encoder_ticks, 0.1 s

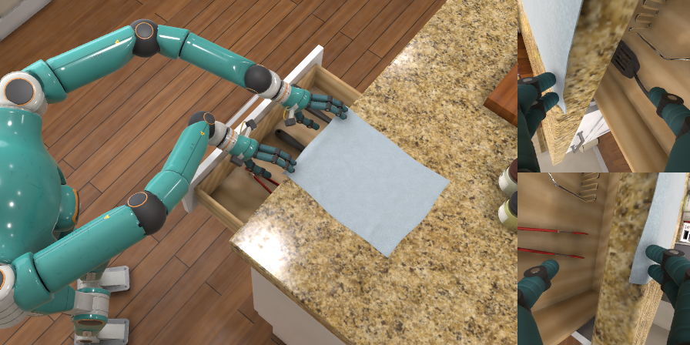R joints 120 1 -100 49 51 -81 107, 671 104 179, 77 -32 -55, 51 -21 84, 94, tips 0 -57 145, 12 52 147, -12 56 147. L joints 100 57 -85 60 -103 21 -156, 820 243 179, 79 -24 -57, -55 15 -82, 98, tips 0 58 146, 12 -57 146, -12 -57 146. Torso joints 400. Camera 581 -570 1591, 3 43 -90, 100 -8 -1
3418,2062,913,2603,2623,1125,3266,94,0,-57,145,12,52,147,-12,56,147,3190,2693,1083,2736,878,2290,274,98,0,58,146,12,-57,146,-12,-57,146,400

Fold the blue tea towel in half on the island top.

3424,2065,920,2608,2630,1119,3262,91,0,-57,145,12,52,146,-12,51,147,3194,2700,1083,2745,884,2299,270,93,0,58,146,12,-53,147,-12,-52,147,400
